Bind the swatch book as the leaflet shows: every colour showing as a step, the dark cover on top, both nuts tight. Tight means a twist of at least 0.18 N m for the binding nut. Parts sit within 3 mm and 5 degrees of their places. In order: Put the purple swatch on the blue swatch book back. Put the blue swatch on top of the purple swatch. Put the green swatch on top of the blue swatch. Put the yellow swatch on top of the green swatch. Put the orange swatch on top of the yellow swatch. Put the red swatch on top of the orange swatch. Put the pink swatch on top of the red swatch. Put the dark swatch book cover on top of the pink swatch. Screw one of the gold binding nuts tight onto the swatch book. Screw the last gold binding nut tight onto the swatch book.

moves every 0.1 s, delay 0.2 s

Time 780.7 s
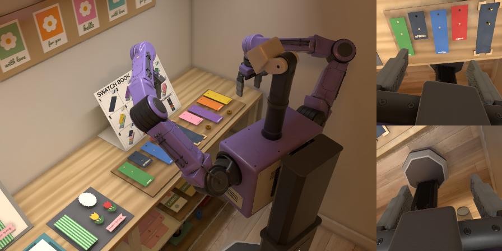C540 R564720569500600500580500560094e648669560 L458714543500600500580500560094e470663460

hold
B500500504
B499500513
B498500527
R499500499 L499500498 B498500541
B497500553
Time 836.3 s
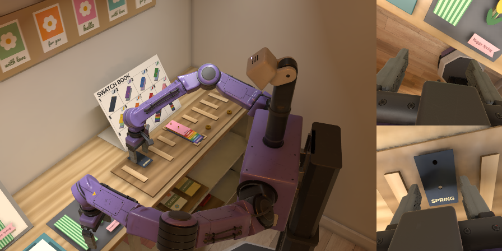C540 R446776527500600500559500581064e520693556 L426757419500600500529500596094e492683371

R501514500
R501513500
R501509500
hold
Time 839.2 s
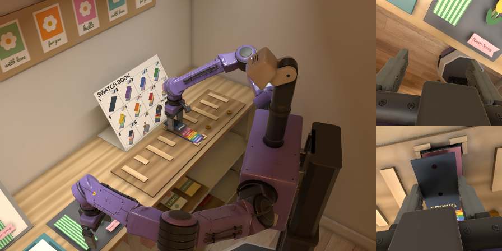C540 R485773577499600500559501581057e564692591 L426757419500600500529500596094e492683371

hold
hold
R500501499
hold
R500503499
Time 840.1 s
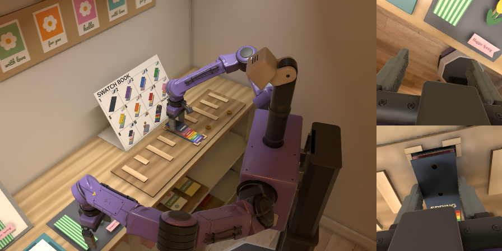C540 R486776578500600500559500581057e564693592 L426757419500600500529500596094e492683371

hold
hold
hold
R500500500500500500514
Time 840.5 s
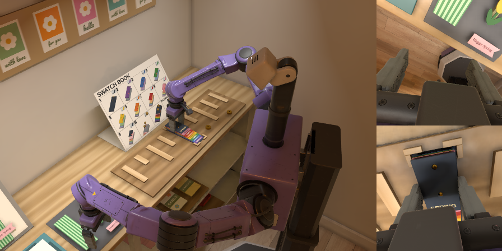C540 R486778578500600500559500581057e564693592 L426757419500600500529500596094e492683371

R500500500500500500509
hold
hold
hold
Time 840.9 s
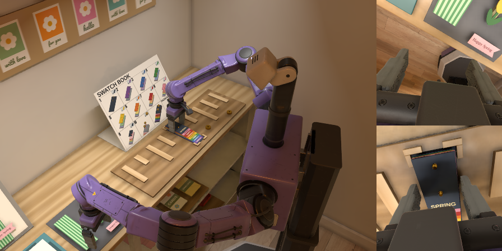C540 R486778578500600500559500581066e564693592 L426757419500600500529500596094e492683371

R500494500
R500486500
R508480500500498500500
R520480500500494500500e526504507
R536485501500488500500
R550493502500484500472
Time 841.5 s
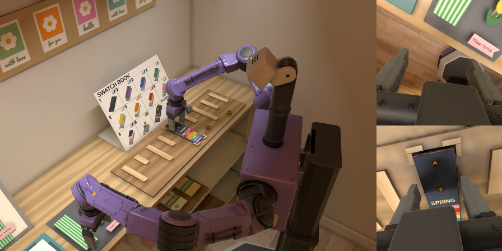C540 R486775578500600500559500581066e565692592 L426757419500600500529500596094e492683371

R559498503500481500500
R562500503500479499500
R560503502500478499500
R557506501500478499500e556588488
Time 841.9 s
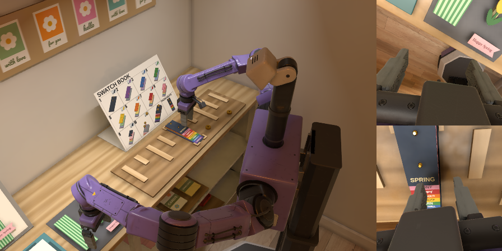C540 R501770579499600500545501589038e582700596 L426757419500600500529500596094e492683371

R545512501500480499500e543572483
R531516502501483499500e528547483
R517515501501488498500
hold
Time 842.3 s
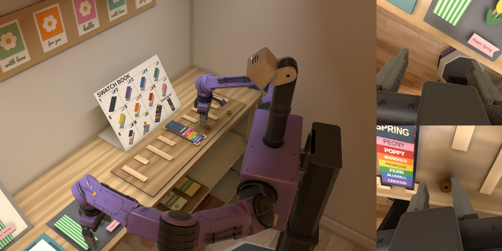C540 R520772579498600499522501598038e603728593 L426757419500600500529500596094e492683371

hold
hold
hold
R500505502
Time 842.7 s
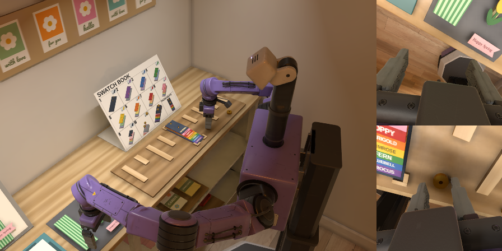C540 R524775579500600500511500599038e606734591 L426757419500600500529500596094e492683371

R499510503
R499514503
R499513501
R500509500
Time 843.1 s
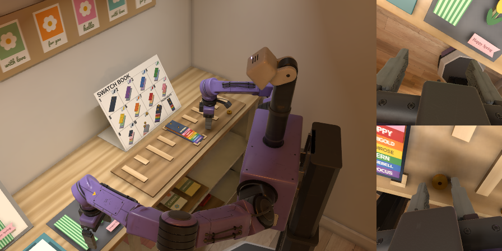C540 R524776579500600500511500599038e606734591 L426757419500600500529500596094e492683371

R500504500500500501462
R500501500
hold
hold
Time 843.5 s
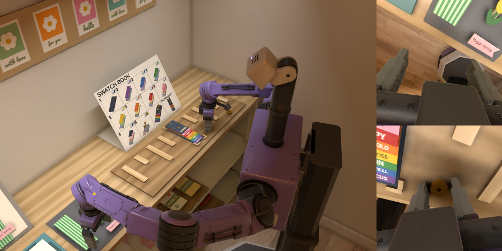C540 R524780580500600500511500599036e606735590 L426757419500600500529500596094e492683371

R500499500
R500492500
R500484500500498500500
R500475500500486500500
R497473500500471499500
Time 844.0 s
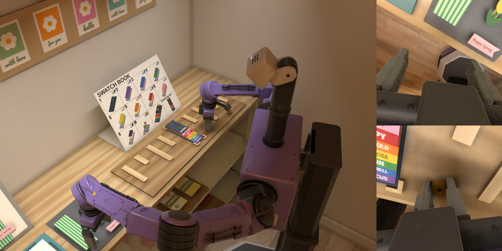C540 R524780580499600500511500599025e607736590 L426757419500600500529500596094e492683371

R487477500501453499500
R475484501500441499500e475457516
R465492502500434500500e468443515
R459496503500431501500
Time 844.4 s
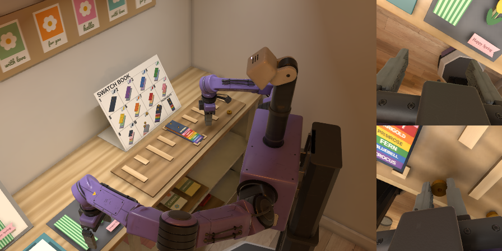C540 R523772580500600500484500599025e604731592 L426757419500600500529500596094e492683371

R456498503500430501500
R455499503500430501500
R454499504499430501500
R454500504499429502500
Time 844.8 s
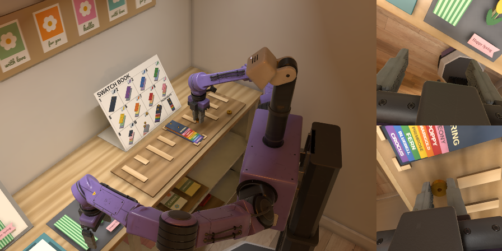C540 R510770581501600500419501558025e592710597 L426757419500600500529500596094e492683371

R455501504499429502500
R456501503499429502500
R458501503500430501500e460498493
R461503503500431501500e464503493
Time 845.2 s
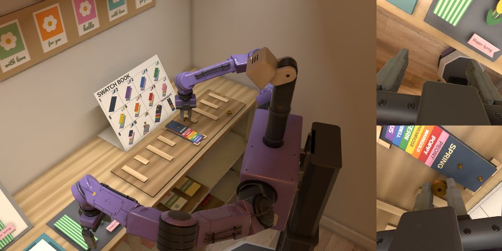C540 R497769582501600500400501490025e576697595 L426757419500600500529500596094e492683371

R469507502500439501500e472508495
R478511502500450501500e480510497
R488509501500468501500
hold
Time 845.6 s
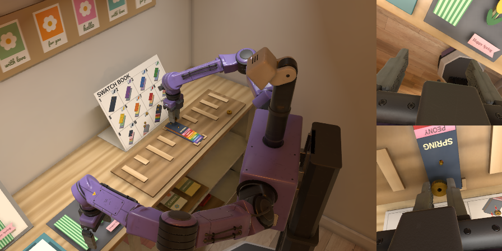C540 R482770583501600500446501416025e563697593 L426757419500600500529500596094e492683371

hold
hold
hold
R500501501
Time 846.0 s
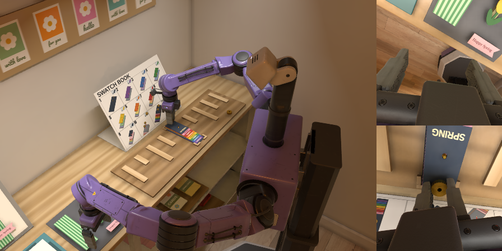C540 R479773583501600500472500404025e560699592 L426757419500600500529500596094e492683371

R499502501
R499504501
R499505500
R500504500
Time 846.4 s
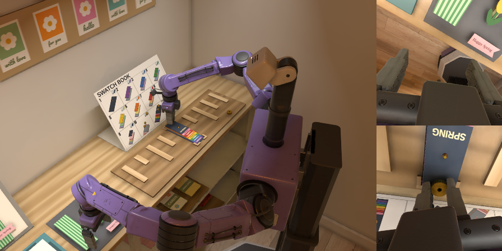C540 R479773583500600500472500404025e560699592 L426757419500600500529500596094e492683371

hold
hold
hold
R500500500500525500500
R500500500500550500500
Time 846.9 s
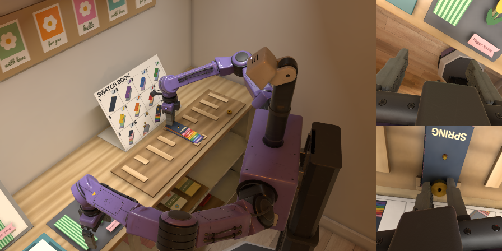C540 R478775583500600500471500404025e559699592 L426757419500600500529500596094e492683371

R501500500500570500500e498489496
R501500500500575500500
R501500500500576500500
R500500500500576500500
